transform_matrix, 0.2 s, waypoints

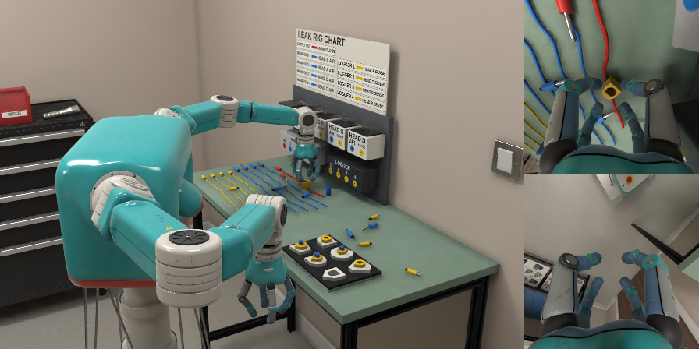R 311 -290 100, 0 0 -100, 98 18 0, 41, tips 0 -28 123, 28 0 123, 0 27 123, -27 0 123. L 473 619 43, 0 0 -100, 54 84 0, 40, tips 0 26 123, 27 0 123, 0 -27 123, -27 0 123. Base. Camera 291 -1264 752, 1 94 -35, 100 -2 -2
right matrix: -0.179 0.984 -0.001 0.311 0.984 0.179 -0.003 -0.290 -0.003 -0.001 -1.000 0.100; gripper: 0.041; thumb: 0.000 -0.028 0.123; index: 0.028 0.000 0.123; middle: 0.000 0.027 0.123; ring: -0.027 0.000 0.123
left matrix: -0.840 0.543 0.001 0.473 0.543 0.840 0.002 0.619 0.000 0.002 -1.000 0.043; gripper: 0.040; thumb: 0.000 0.026 0.123; index: 0.027 0.000 0.123; middle: 0.000 -0.027 0.123; ring: -0.027 0.000 0.123
base: 0.000 0.000 0.000

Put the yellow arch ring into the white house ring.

right matrix: -0.179 0.984 0.000 0.311 0.984 0.179 -0.003 -0.290 -0.003 -0.001 -1.000 0.100; index: 0.028 0.000 0.124; ring: -0.027 0.000 0.122
left matrix: -0.852 0.524 -0.001 0.471 0.524 0.852 0.001 0.615 0.001 0.000 -1.000 0.039; index: 0.026 0.000 0.123
